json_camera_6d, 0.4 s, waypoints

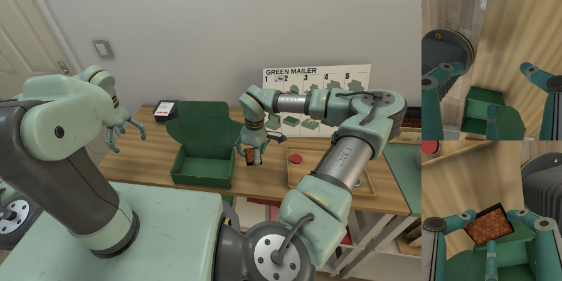R 156 58 784, 12 72 69, -83 45 -33, 57, tips 0 -37 146, 30 17 146, -34 19 146. L -312 -6 809, 11 72 68, -56 -52 64, 100, tips 0 58 147, 50 -29 146, -50 -29 146. Base. Camera 1506, -11 -72 -69
{"right": {"position": [0.156, 0.058, 0.784], "rotation": [0.546, 0.531, -0.648, -0.829, 0.453, -0.327], "gripper": 0.057, "thumb": [0.000, -0.037, 0.146], "index": [0.030, 0.017, 0.146], "middle": [-0.034, 0.019, 0.146]}, "left": {"position": [-0.312, -0.006, 0.809], "rotation": [-0.821, 0.454, -0.347, -0.560, -0.523, 0.642], "gripper": 0.100, "thumb": [0.000, 0.058, 0.147], "index": [0.050, -0.029, 0.146], "middle": [-0.050, -0.029, 0.146]}, "base": [0.000, 0.000, 0.000]}

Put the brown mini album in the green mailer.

{"right": {"position": [-0.013, 0.050, 0.823], "rotation": [0.355, 0.616, -0.703, -0.928, 0.323, -0.185], "gripper": 0.043, "thumb": [0.000, -0.020, 0.141], "index": [0.016, 0.008, 0.141], "middle": [-0.016, 0.002, 0.138]}, "left": {"position": [-0.313, -0.006, 0.810], "rotation": [-0.821, 0.454, -0.347, -0.560, -0.524, 0.642], "gripper": 0.101, "thumb": [0.000, 0.059, 0.146], "index": [0.051, -0.029, 0.146], "middle": [-0.050, -0.029, 0.146]}, "base": [0.000, 0.000, 0.000]}
